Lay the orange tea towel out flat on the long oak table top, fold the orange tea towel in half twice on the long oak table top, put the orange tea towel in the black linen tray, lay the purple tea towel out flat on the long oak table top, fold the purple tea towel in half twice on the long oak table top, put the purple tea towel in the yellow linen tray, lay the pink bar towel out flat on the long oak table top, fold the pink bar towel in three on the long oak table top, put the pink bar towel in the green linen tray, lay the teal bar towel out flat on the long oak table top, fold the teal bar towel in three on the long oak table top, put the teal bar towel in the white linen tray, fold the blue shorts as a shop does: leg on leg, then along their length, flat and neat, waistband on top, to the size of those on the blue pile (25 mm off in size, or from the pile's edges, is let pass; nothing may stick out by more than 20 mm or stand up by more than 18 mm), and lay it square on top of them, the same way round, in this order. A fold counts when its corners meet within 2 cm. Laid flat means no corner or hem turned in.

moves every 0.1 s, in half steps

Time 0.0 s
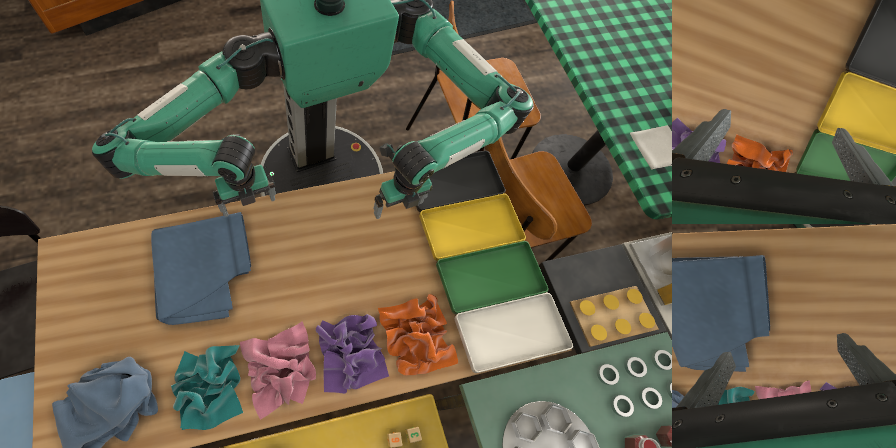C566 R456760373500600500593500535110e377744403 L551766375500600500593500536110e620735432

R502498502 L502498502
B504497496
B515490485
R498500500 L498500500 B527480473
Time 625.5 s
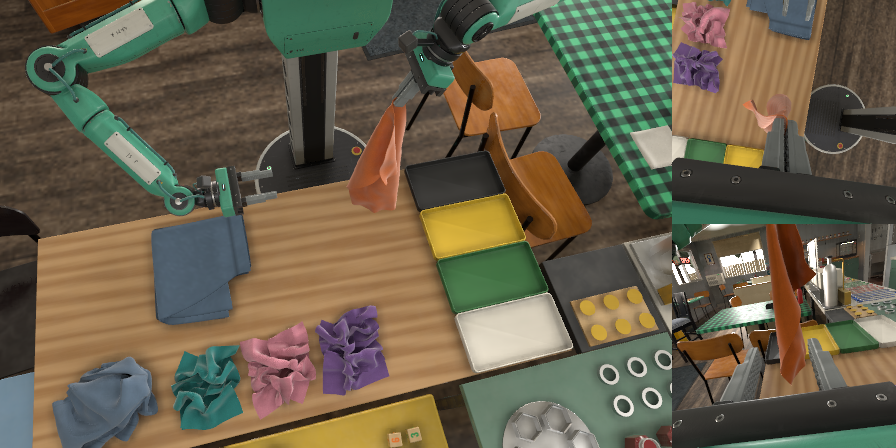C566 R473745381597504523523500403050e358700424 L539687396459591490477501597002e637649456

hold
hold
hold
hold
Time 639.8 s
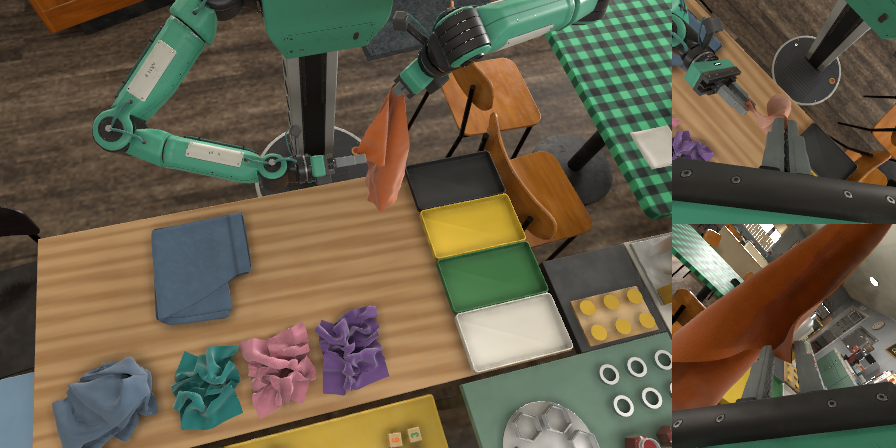C566 R527735393598502520512415448015e383729407 L540687404469591528566500575002e630658442

hold
R500498502500500500494
hold
R502500502500500500497
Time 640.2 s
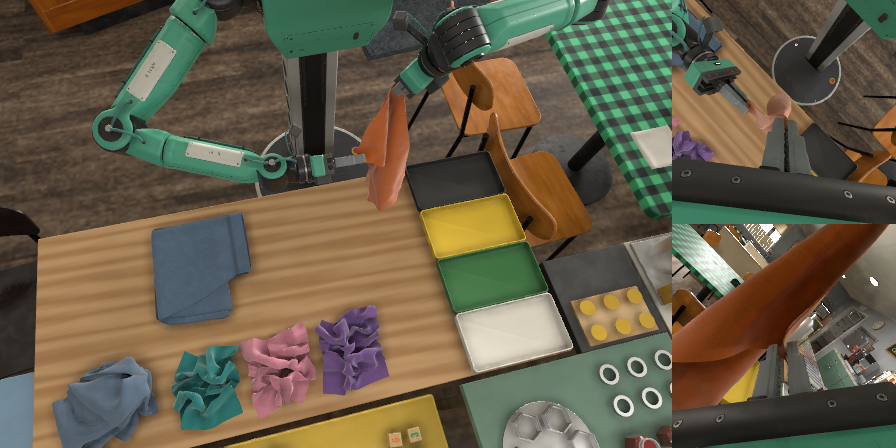C566 R527735393598502520512415448002e383729407 L540687404469591528566500575002e630658442

hold
R500498504500500500497
hold
R500498502
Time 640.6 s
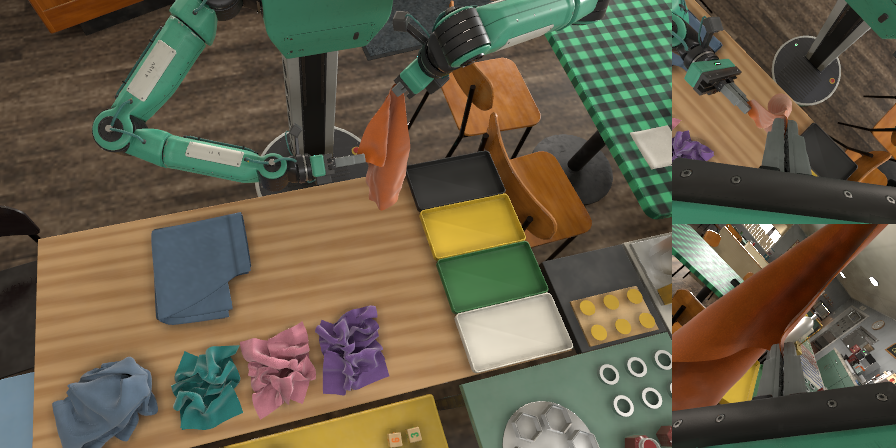C566 R527735394598502520512415448002e383729407 L540687404469591528566500575002e630658442

R500498502500500500504
hold
hold
hold
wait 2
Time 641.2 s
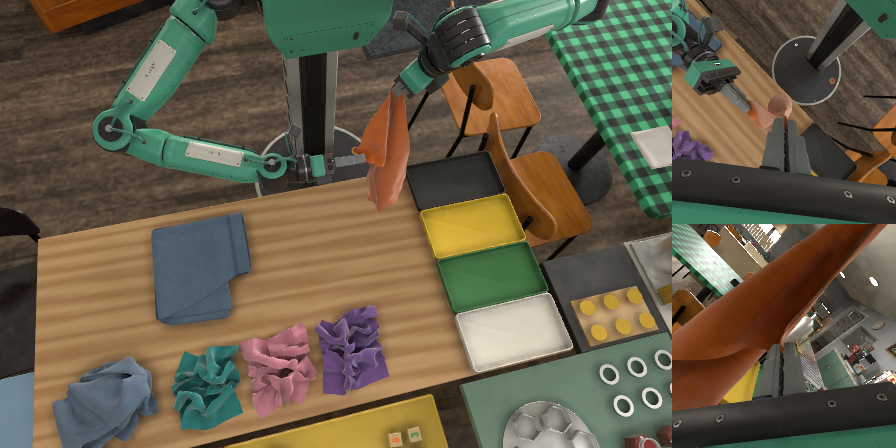C566 R527735393598502520512415448002e383729407 L540687404469591528566500575002e630658442

hold
hold
R496496502507502507500 L502502504500496500500
R490492501515506514500 L502504504500490500500
R486490503517506516500 L502504504500488500500
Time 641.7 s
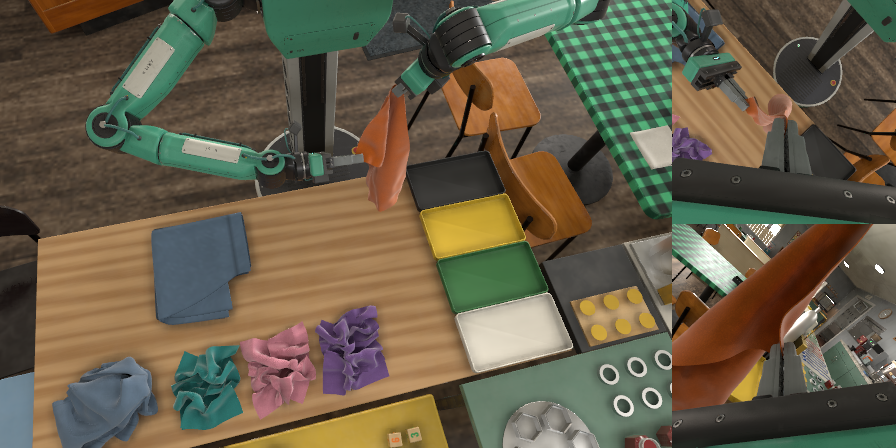C566 R525735393598506518516420442002e382724406 L540688404467591526563500578002e631658443

R486490503519506516500 L503502506498488500500
R488490503518506518500 L503504506498490500500
R488490501518506518500 L504504504500490500500
R488490501518506518500 L504504504500488500500
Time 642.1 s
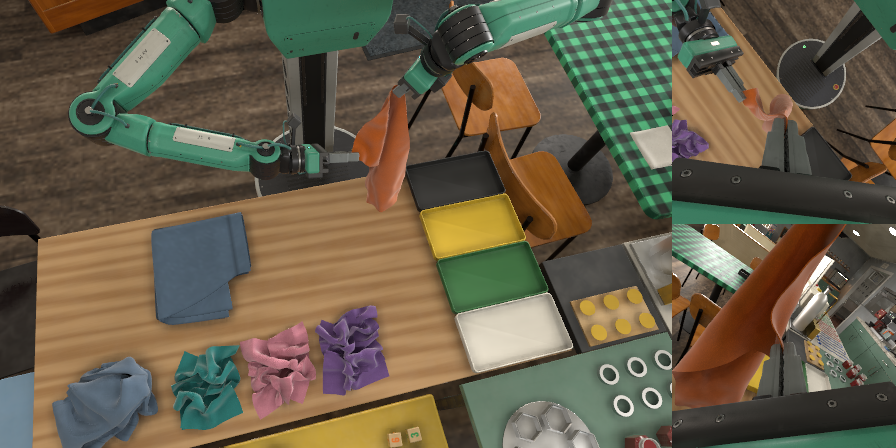C566 R522733393598516515522432430002e379712403 L541689404465591523556500583002e633658445

R488490501519506516500 L502504504500488500500
R486490503519506516500 L502504504500488500500
R485490505518506518500 L502504504500488500500
R488490503518506518500 L502504504500488500500
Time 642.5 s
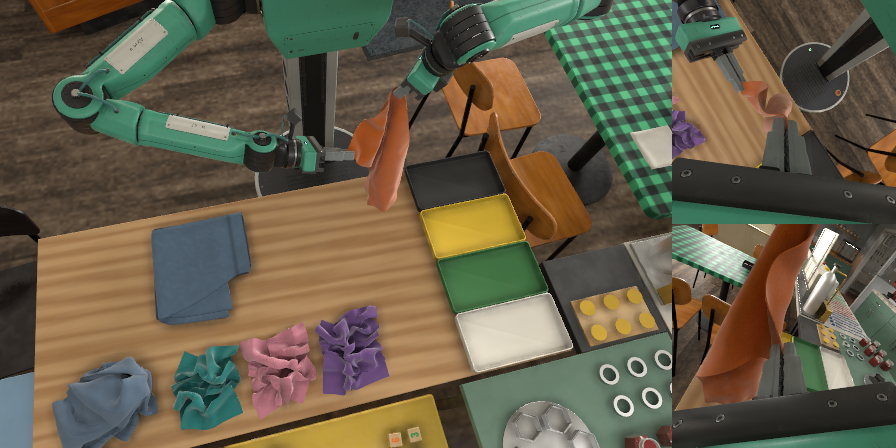C566 R519731393596526513526445421002e377698402 L541690405464591520549500587002e635658447

R488490503518506518500 L502504504500488500500
R488492503519506516500e509430495 L502504504500488500500
R486492503517506516500e510430497 L501504506500488500500
R486490503516506518500e508434501 L501504506500488500500
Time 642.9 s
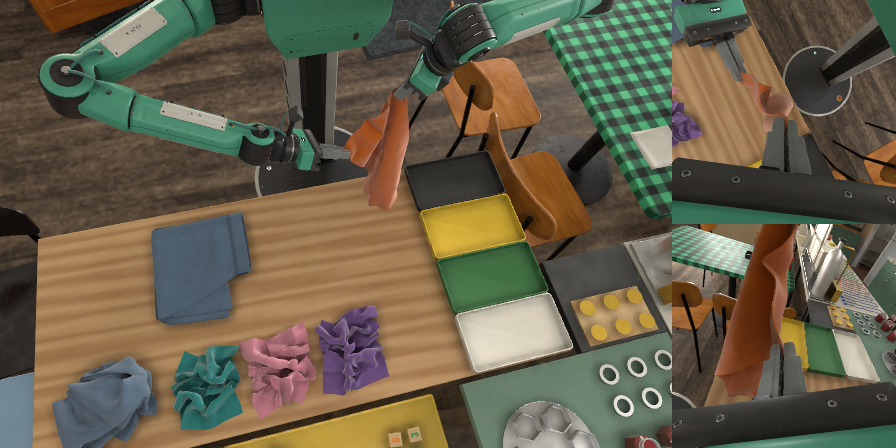C566 R516729393593536513528460413002e378683401 L541692405462591517541500591002e636659449

R486488503518506518500e510436501 L502504504498488500500
R488490503518506518500 L504506504498488500500
R488490503518506518500 L504504504500490502500
R487490505519506516500 L504504504500488502500
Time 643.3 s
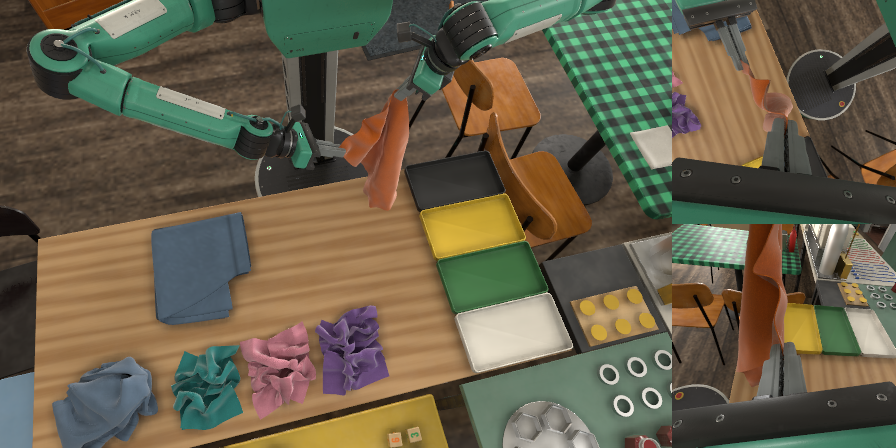C566 R513728393588545514528476407002e380669402 L542693405460591513533500594002e638659451

R485490505519506516500 L504504504500488500500
R485490505518506518500 L501504506500488500500
R485490505518506518500 L501504506500488500500
R485490505518506518500 L504504504500488500500
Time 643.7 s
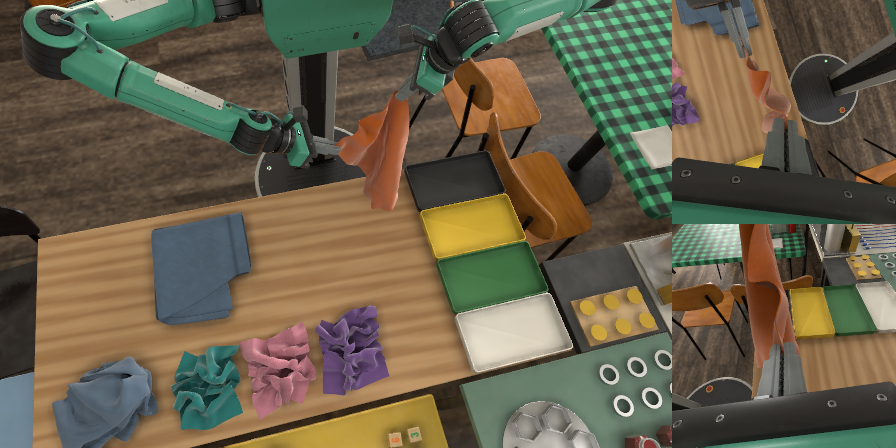C566 R510726394583554517525493403002e382658404 L542694406459591510524500597002e640659453

R485490505516506518500 L504504504500488500500
R487484505508504519500 L502506504500488502500
R487478507498502522500e526436519 L502508504500486502500
R485476507493500525500e526438523 L504510504500486502500e509500515
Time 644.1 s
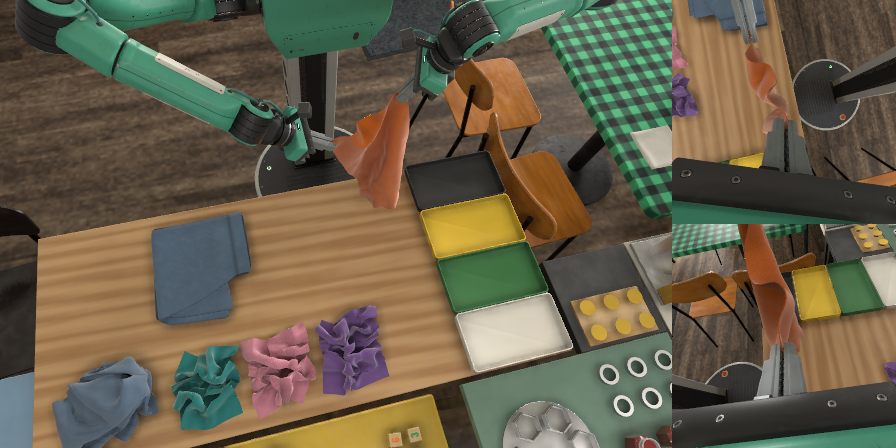C566 R507722394574565517523500403002e386646408 L543696406458590506514500599002e642659455

R485474507493500525500e526442523 L503508506500486504500
R485474505493500525500e526446523 L501506506500486504500
R485476505493500525500e526452521 L502508504500484502500
R485476505495500526500e524458518 L502508504500484502500
